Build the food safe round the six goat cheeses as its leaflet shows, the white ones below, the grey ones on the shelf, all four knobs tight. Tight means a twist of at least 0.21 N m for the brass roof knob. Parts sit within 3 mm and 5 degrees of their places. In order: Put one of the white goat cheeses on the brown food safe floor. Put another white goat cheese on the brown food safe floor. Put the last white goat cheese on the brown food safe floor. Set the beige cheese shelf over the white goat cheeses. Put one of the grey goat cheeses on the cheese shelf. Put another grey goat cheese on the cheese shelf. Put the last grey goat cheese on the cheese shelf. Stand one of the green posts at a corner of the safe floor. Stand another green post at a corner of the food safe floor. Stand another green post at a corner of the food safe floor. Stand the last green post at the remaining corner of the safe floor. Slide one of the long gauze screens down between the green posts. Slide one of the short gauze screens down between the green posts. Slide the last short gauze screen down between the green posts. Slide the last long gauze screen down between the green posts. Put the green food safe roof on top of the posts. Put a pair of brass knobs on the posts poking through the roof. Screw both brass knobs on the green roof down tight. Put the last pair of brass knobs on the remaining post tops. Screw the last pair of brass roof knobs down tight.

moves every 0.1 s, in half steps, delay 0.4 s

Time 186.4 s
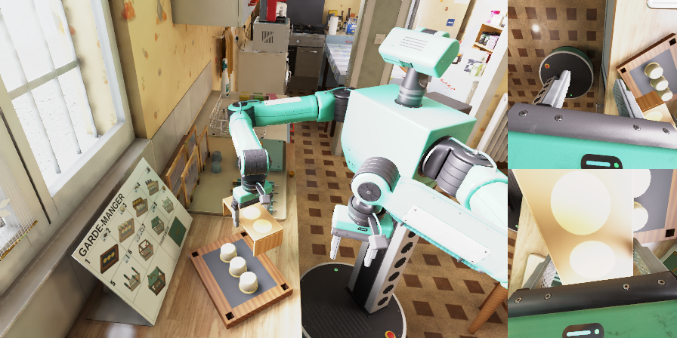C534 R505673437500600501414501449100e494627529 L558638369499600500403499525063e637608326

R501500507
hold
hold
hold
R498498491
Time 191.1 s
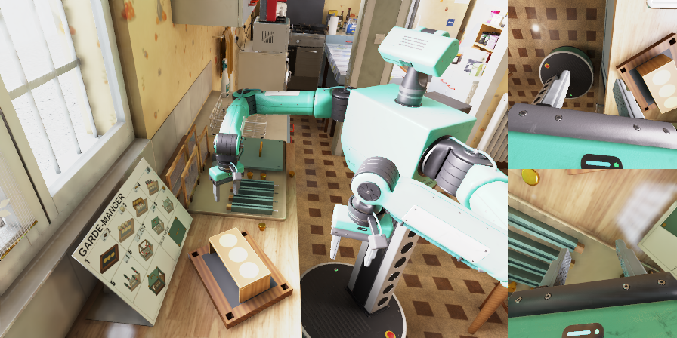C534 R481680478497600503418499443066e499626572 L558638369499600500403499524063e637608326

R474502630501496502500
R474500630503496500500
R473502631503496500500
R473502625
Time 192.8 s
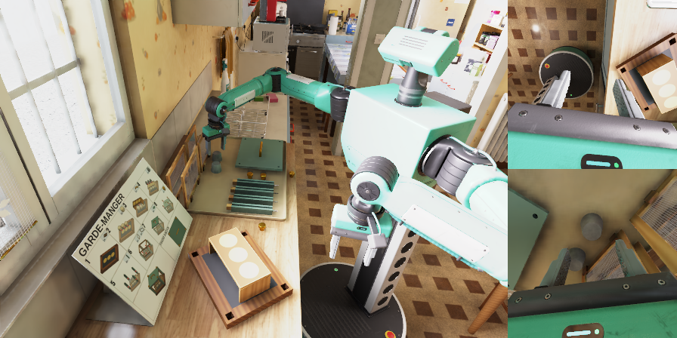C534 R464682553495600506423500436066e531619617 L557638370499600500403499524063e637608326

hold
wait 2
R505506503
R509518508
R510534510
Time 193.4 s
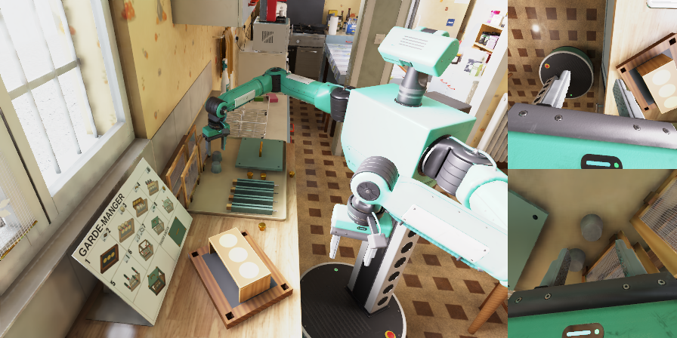C534 R464682552495600506423500436066e531619617 L557637370499600500403499524063e637608326

R506544508497498500500
R500548500
R495550497
R493548495e484510487
R496542498501500502500e484506487
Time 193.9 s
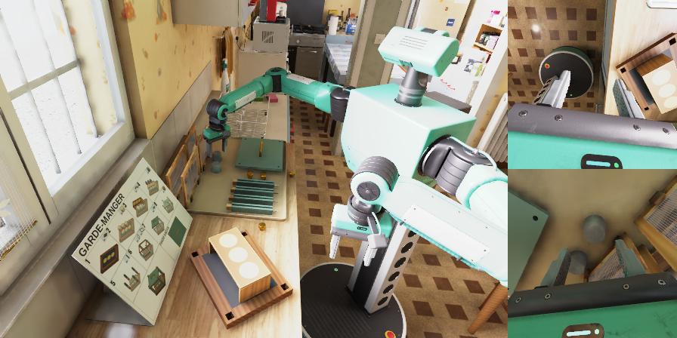C534 R465686553495600506423500436066e532620618 L558637370499600500403499524063e637608326

R499534498
R502528499
R503520500
R503512500
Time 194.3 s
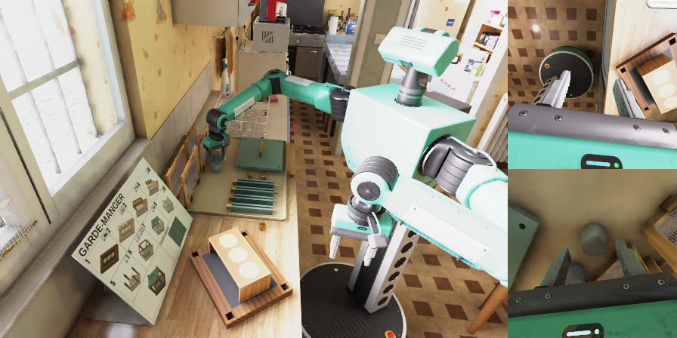C534 R464698553496600505423500436066e530622616 L557638370499600500403499524063e637608326

hold
hold
hold
R503498500500500500494
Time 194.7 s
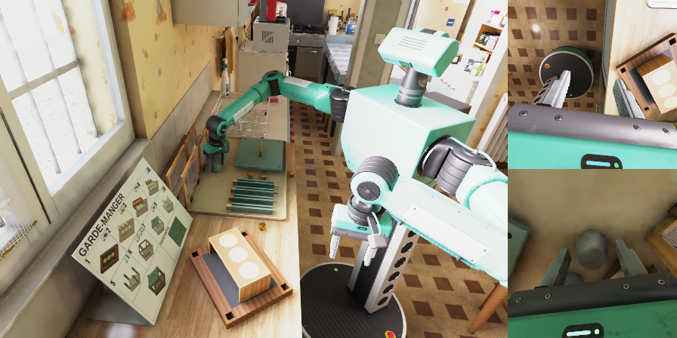C534 R464704553495600505423500436066e529623615 L557637370499600500403499524063e637608326

hold
R501498502500500500494
hold
R502498499500500500494
hold
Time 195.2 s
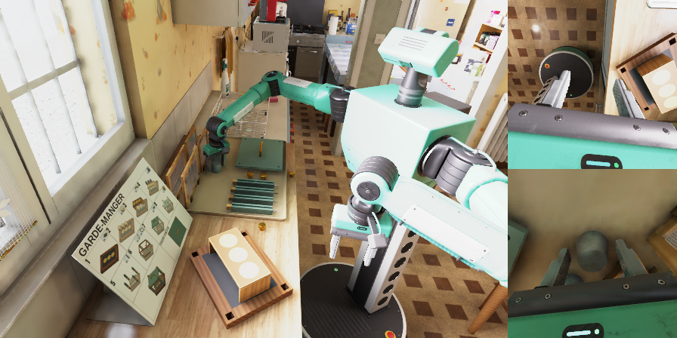C534 R464704553495600505423500436060e529623615 L557637370499600500403499524063e637608326

R503498500500500500494
hold
R503496500500500500494
hold
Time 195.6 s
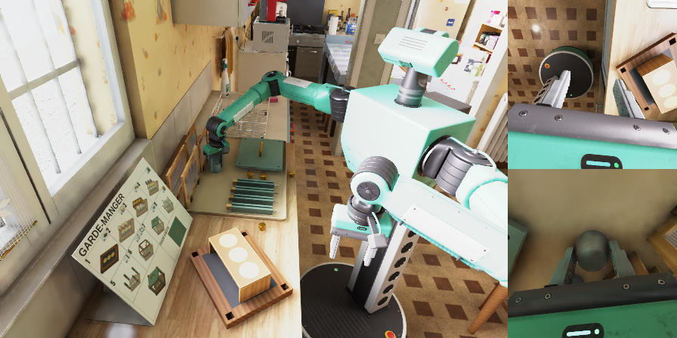C534 R464704553496600505423500436048e529623615 L557637370499600500403499524063e637608326

R502492499
R502486499
R503470500
R507450502
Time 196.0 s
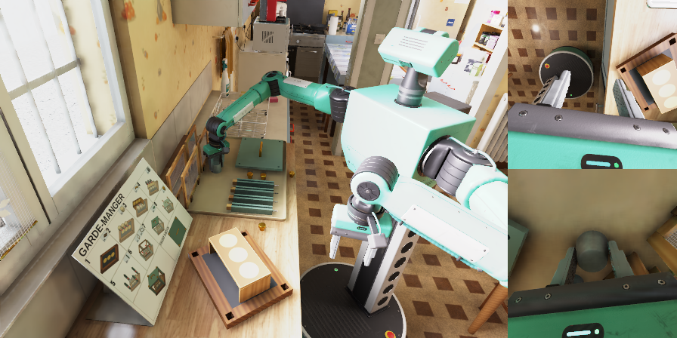C534 R464704553496600505423500436045e529623615 L557637370499600500403499524063e637608326

R511432504
R514422507
R514428507
R511446504
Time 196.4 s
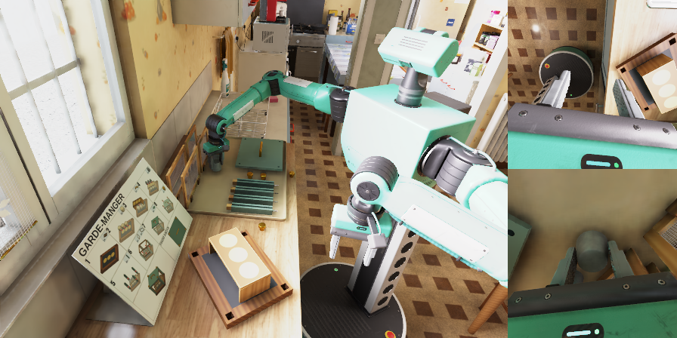C534 R464699553496600505423500436045e530622616 L557638370499600500403499524063e637608326

R506468501
R503486500
hold
R503498500
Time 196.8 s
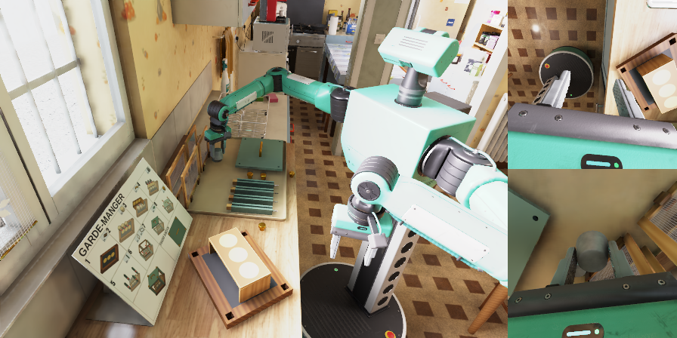C534 R467685554496600505423500436045e533619619 L558637370499600500403499524063e637608326

hold
R504496492
R505496478
R509494457
R512490433
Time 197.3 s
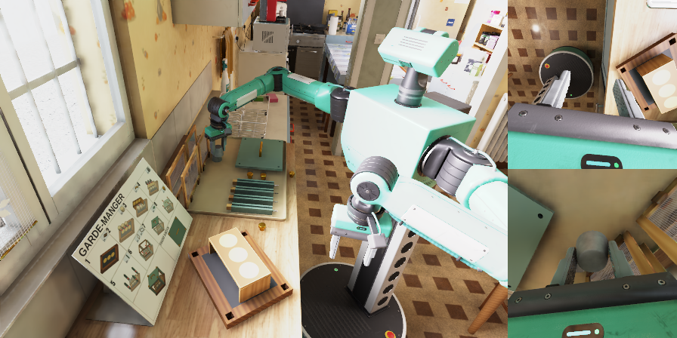C534 R467683554496600505423500436045e534619619 L557638370499600500403499524063e637608326

R516486406500498500500e449504457
R518484387
R522486379500496500500
R523486377
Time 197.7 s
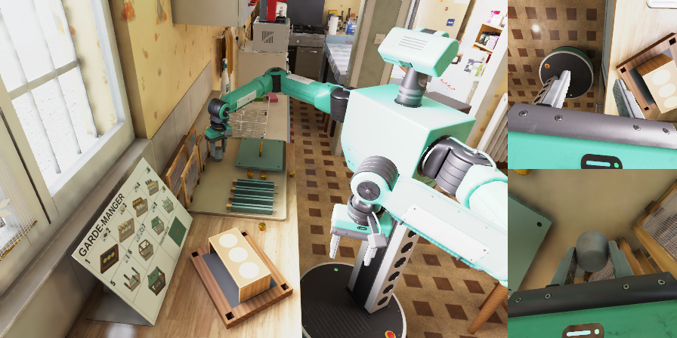C534 R468682546496600505423500436045e529620616 L557637370499600500403499524063e637608326

R522484376498496501500
R522484379e436504410
R522484379500498500500
R521484377501496502500
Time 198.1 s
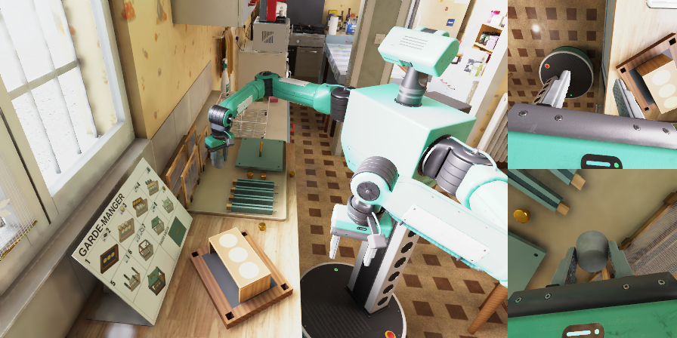C534 R472679521496600505425500434045e516622602 L557638370499600500403499524063e637608326

R521484377
R521484377498498501500
R522484379498498501500e463498388
R522484379500496500500e469494383
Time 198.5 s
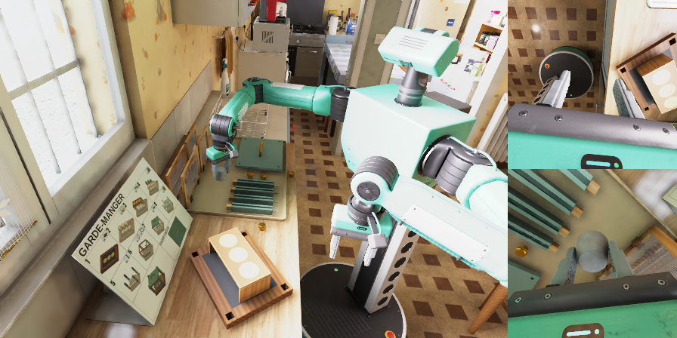C534 R476677495495600506426500432045e503623582 L558638369499600500403499524063e637607326

R522484379e476494380
R521484377498496501500
R522484379
R522484379498498501500
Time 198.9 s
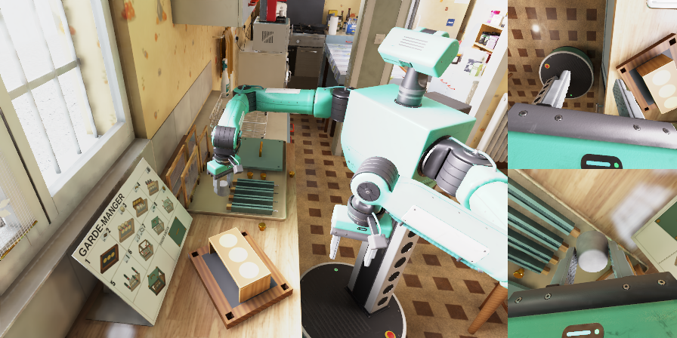C534 R480674469495600506428500431045e495623559 L558638369499600500403499524063e637608326

R519486388498498501500
R517486401498496501500
R513488425
R509492448
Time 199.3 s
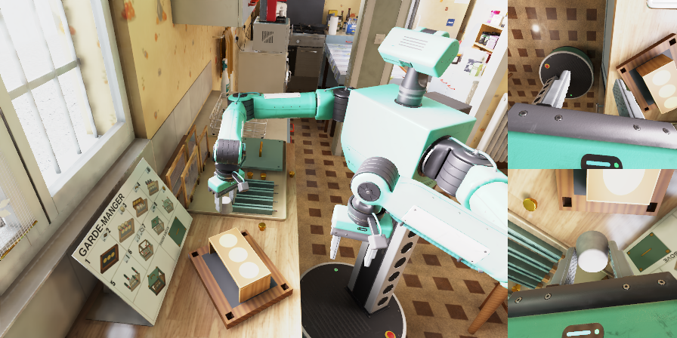C534 R484671443494600506429500429045e493622533 L558638369499600500403499524063e637608326

R504496473
R502496493500500500500
hold
hold
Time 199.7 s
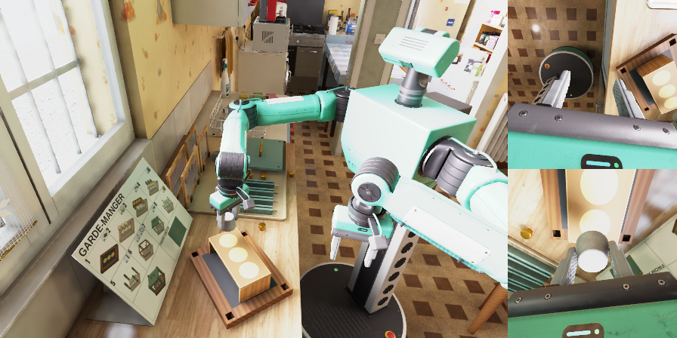C534 R487669426494600506430500428045e495620518 L558638369499600500403499524063e637608326

R501498502
R501502502
R503510503
R502522506
R502532506
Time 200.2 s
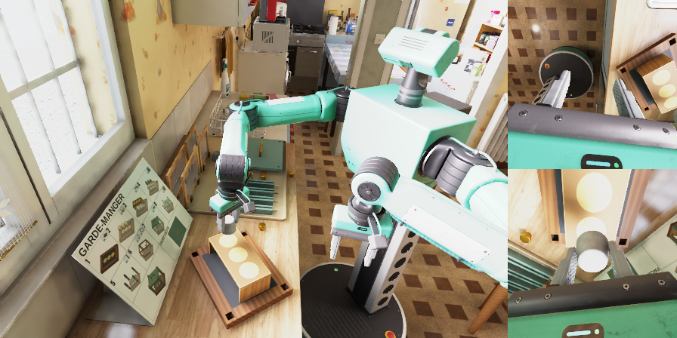C534 R487668424494600506430500428045e496620514 L558638369499600500403499525063e637608326

R502538506
R503538503
R503530503
R503522503
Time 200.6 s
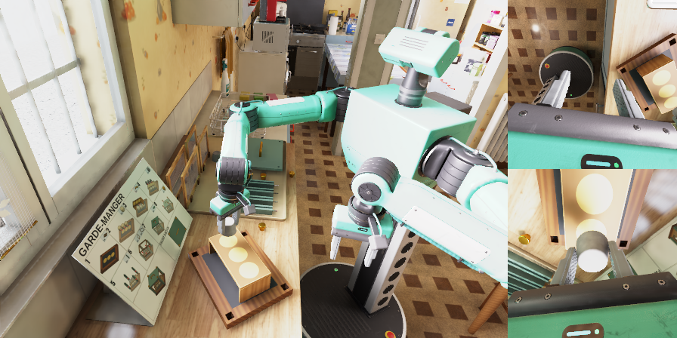C534 R487671424494600506430500428045e496621514 L558638369499600500403499524063e637608326

R501514504
R501508504
R500504503
R501502502
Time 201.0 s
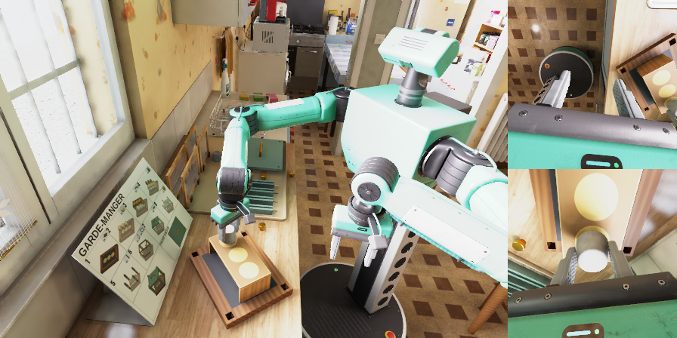C534 R487680424494600506430500428045e496626515 L558638369499600500403499524063e637608326

R501502502500500500514
hold
hold
hold
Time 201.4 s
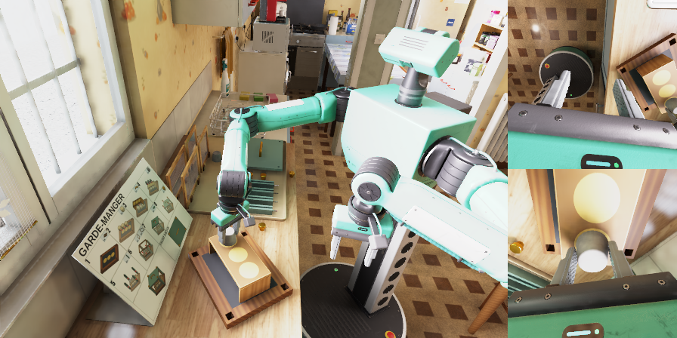C534 R487681424494600506430500428045e496627514 L558638369499600500403499524063e637608326

hold
hold
R501498504
hold
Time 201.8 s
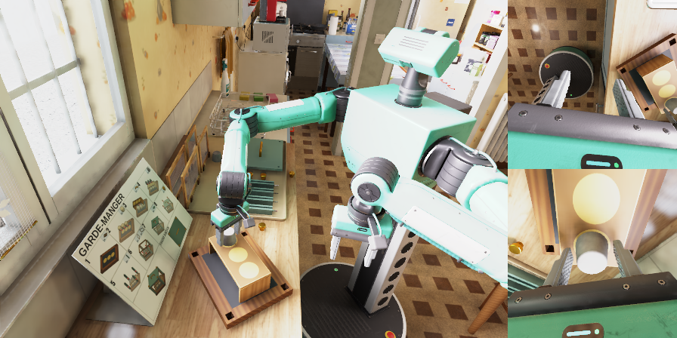C534 R487682424494600506430500428059e496627514 L558638369499600500403499524063e637608326

hold
hold
hold
R502498506
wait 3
R501490502
R501480502
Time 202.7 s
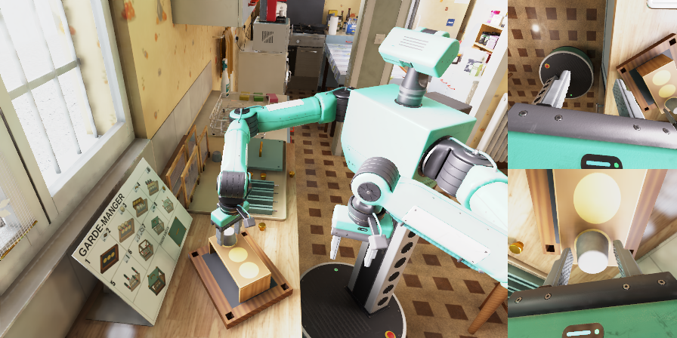C534 R487682424494600506430500428059e496627515 L558638369499600500403499524063e637608326

R502466506
R500454513500498500500
R497450531500496500500
R493456555500494500507
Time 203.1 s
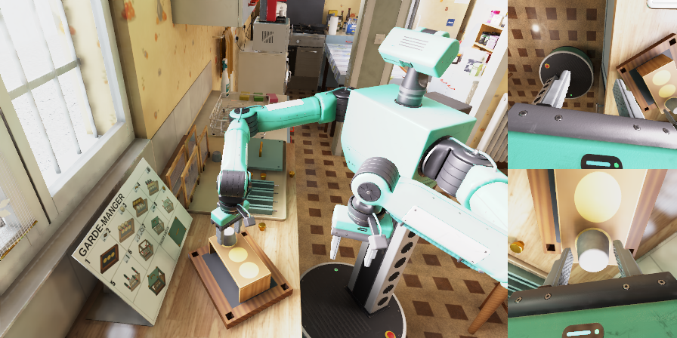C534 R487680424494600506430500428059e496627515 L558638369499600500403499524063e637608326

R489474584500490500500
R484488606500486500500
R482502620499486498500
R482508626499484498500
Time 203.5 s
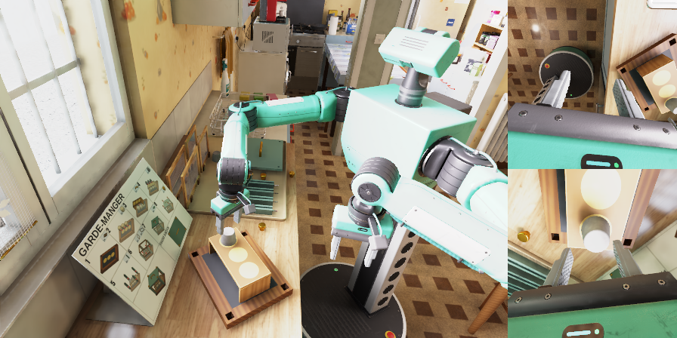C534 R487672428494600506432500427063e495622518 L558638369499600501403499524063e637608326

R482510629502484499500
R483510628502484499500
R482510626502484499500
R482510629500484500500e532494618
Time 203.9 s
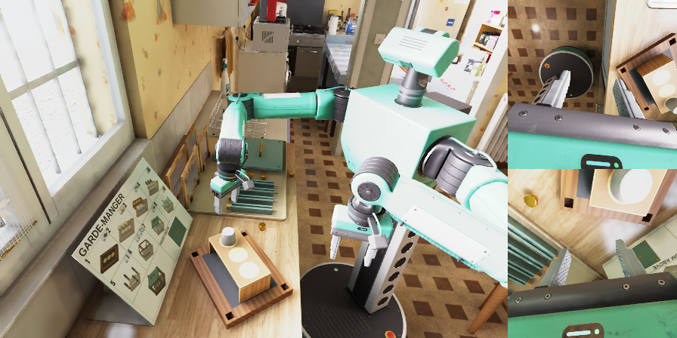C534 R483670450493600505439500421066e493622538 L558638369499600500403499524063e637608326

R480510627500484500500
R480510630502484499500
R483510628502484499500
R483510628500484500500
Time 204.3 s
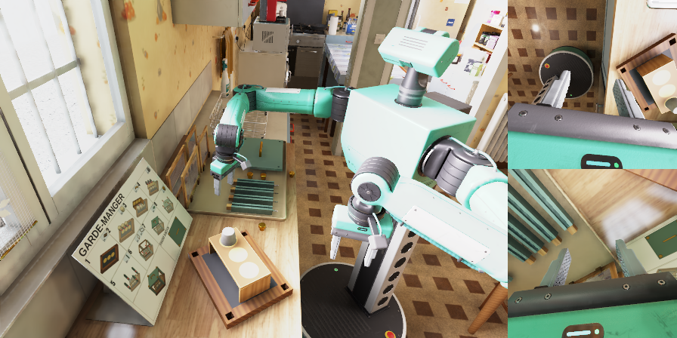C534 R479673477493600504449500414066e496623565 L558638369499600500403499524063e637608326

R483510628500484500500
R482508629502484499500
R482508626502484499500
R482510626500484500500
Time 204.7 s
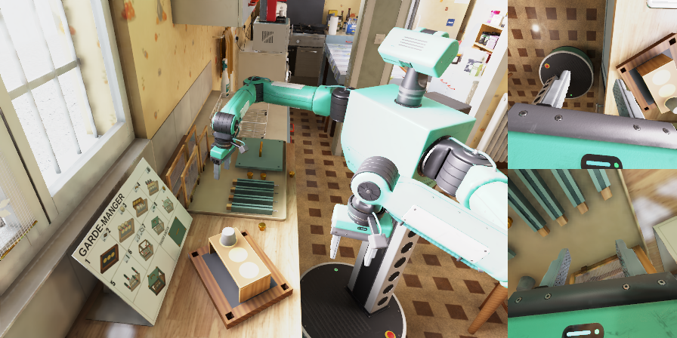C534 R475675504493600503460500408066e506622589 L558637369499600500403499524063e637608326

R482510626500484500500
R483510628500484500500
R483508625500484500500
R483508625500486500500
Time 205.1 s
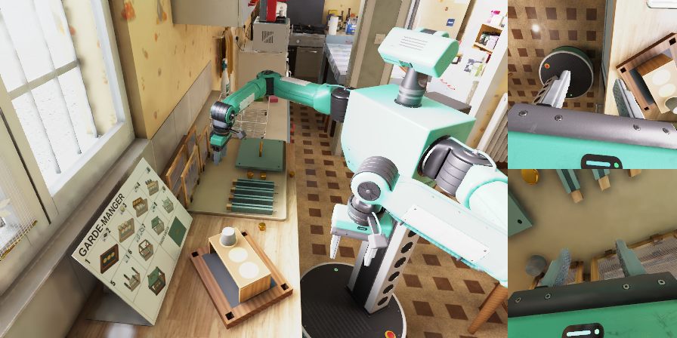C534 R471678531493600502471500404066e521620608 L558637370499600500403499524063e637608326

R485508614500486500500
R488506595500488500500
R492504569501490502500
R496502542
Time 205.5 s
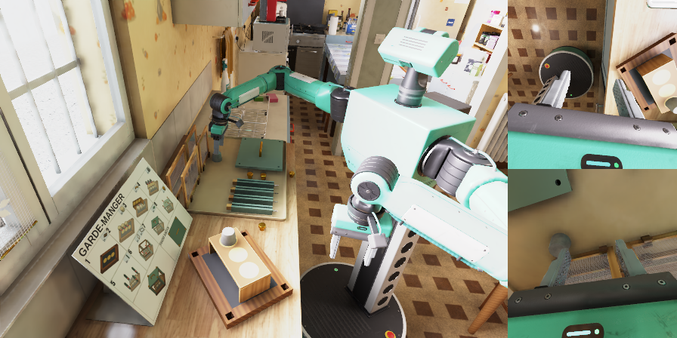C534 R467680557493600501483500402066e536618621 L558637370499600500403499524063e637608326

R498500520
R502498506
hold
hold
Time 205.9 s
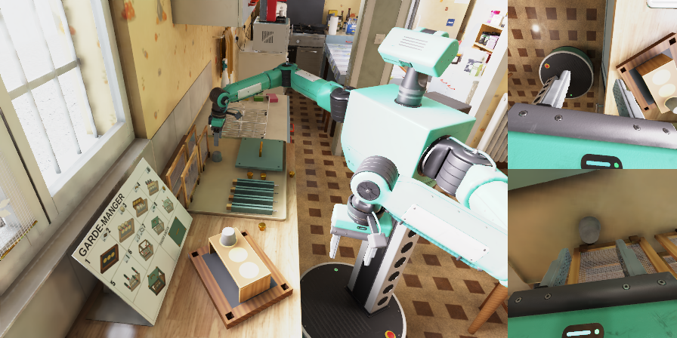C534 R464682576493600500491499400066e545616626 L557637370499600500403499524063e637608326

hold
hold
R500498497
R502498496500498500500
hold
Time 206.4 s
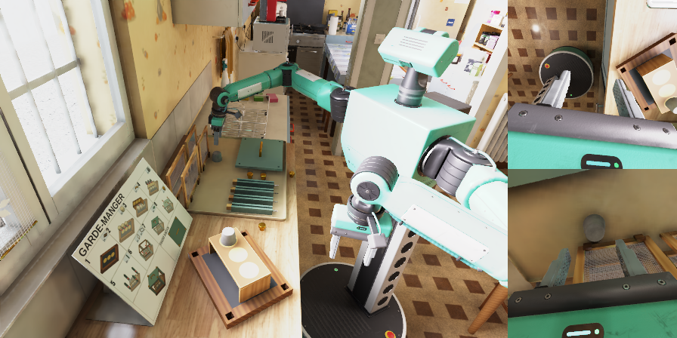C534 R464682577493600500491500400066e546615627 L557637370499600500403499524063e637608326

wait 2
R502506499
R500516497
R500530497502502499500
R499542498
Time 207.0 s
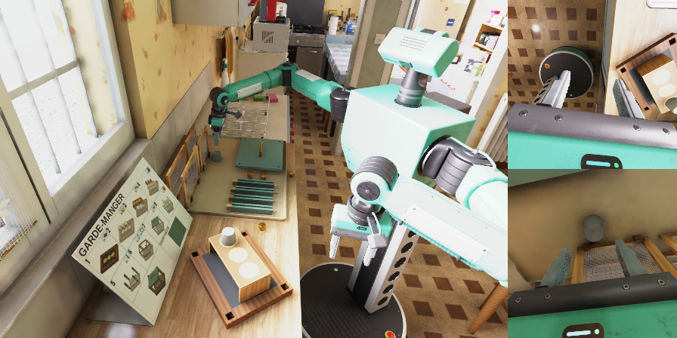C534 R464682577493600500492500400066e546615627 L557637370499600500403499524063e637608326

R497550497
R500552497
R502548499
R500542500
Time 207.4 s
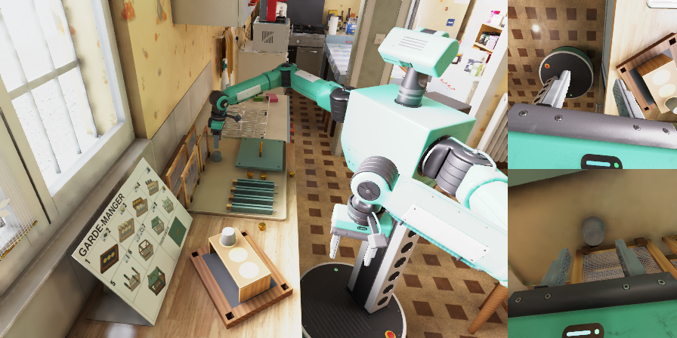C534 R463688576494600501491500400066e544616626 L557637370499600500403499524063e637608326

R500534500
R502528499
R502518499
R503512500
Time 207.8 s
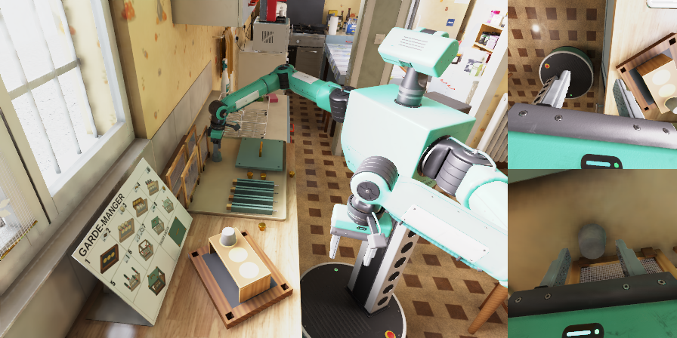C534 R463698576494600501491500400066e543618625 L557637370499600500403499524063e637608326

hold
hold
hold
R502498499500500500494
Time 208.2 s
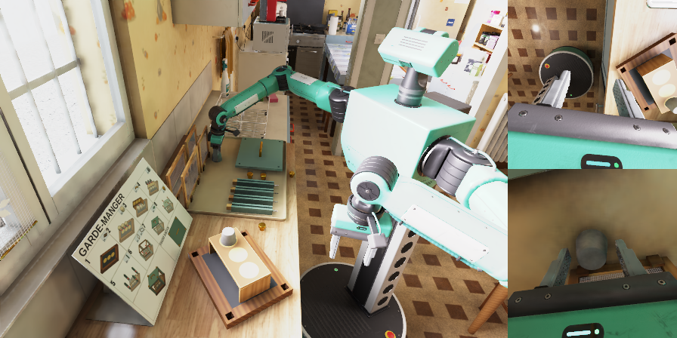C534 R462704576494600501491500400066e541619624 L557637370499600500403499524063e637608326

hold
hold
R503496500500500500494
hold
R503496500500500500494
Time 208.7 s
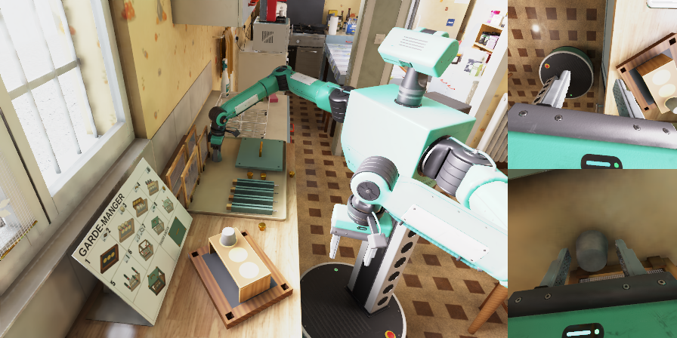C534 R462704576494600501491500400065e541619624 L557637370499600500403499524063e637608326

R502498499
R502498499498500501494
hold
R503498500500500500494
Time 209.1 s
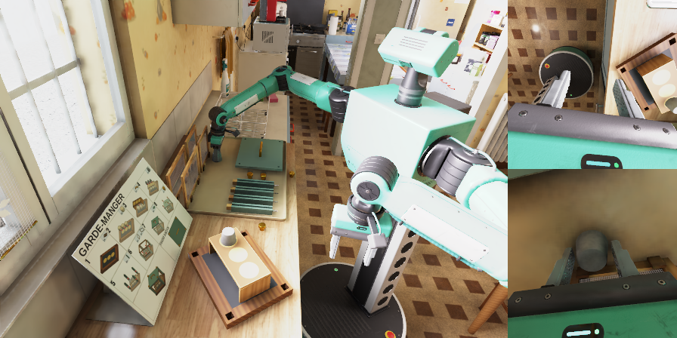C534 R462704576494600501491500400054e541619624 L557637370499600500403499524063e637608326

hold
hold
R503494500
R503486500
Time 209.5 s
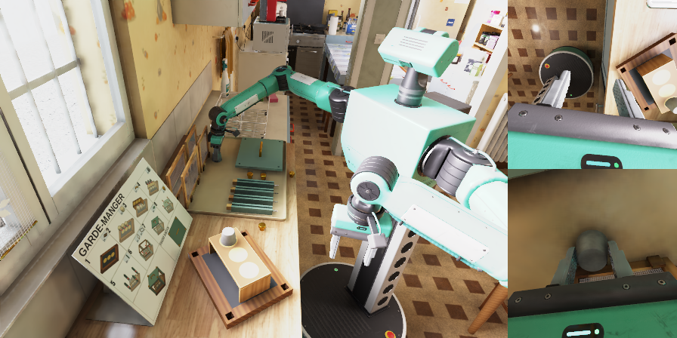C534 R462704576494600500491500400045e541619624 L557637370499600500403499524063e637608326

R503468500
R504448499500500503500
R504432499
R504422499
R504428499
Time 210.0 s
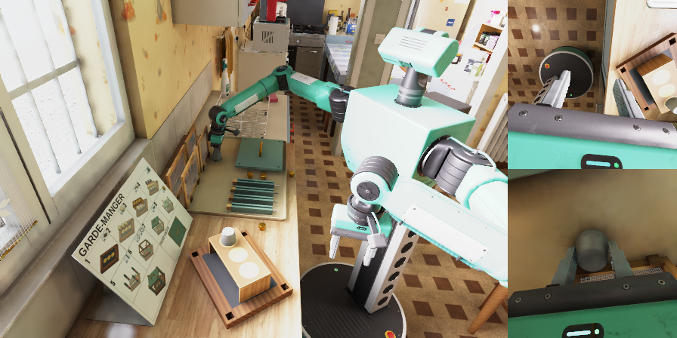C534 R462701576494600500491500400045e542619624 L557637370499600500403499524063e637608326

R504446499
R503466497
hold
R503494500
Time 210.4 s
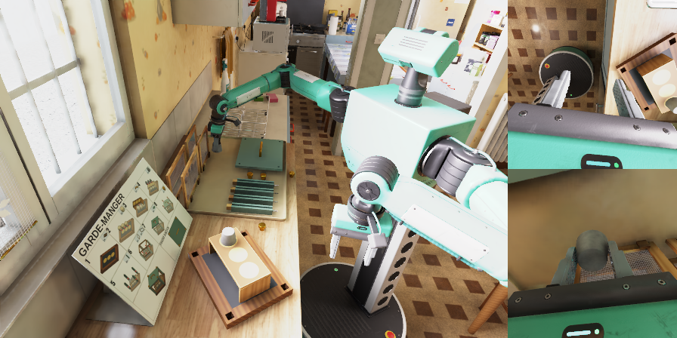C534 R463687576492600500491500400045e545616626 L558637370499600500403499524063e637608326

hold
hold
R504492486
R507484468
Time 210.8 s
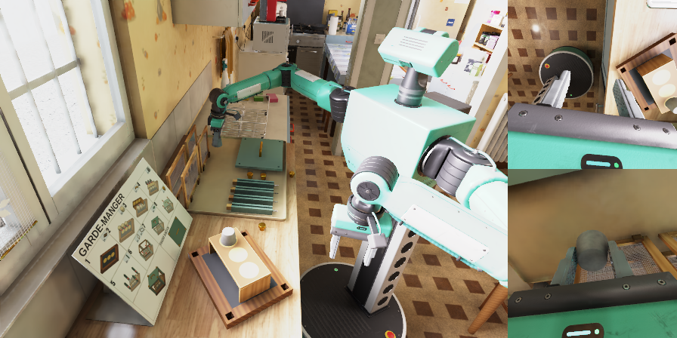C534 R463683576493600500491500400045e545616626 L557637370499600500403499524063e637608326

R513472443
R516464422500502500500
R521454403500504500500
R524448387
R524446382500502500500
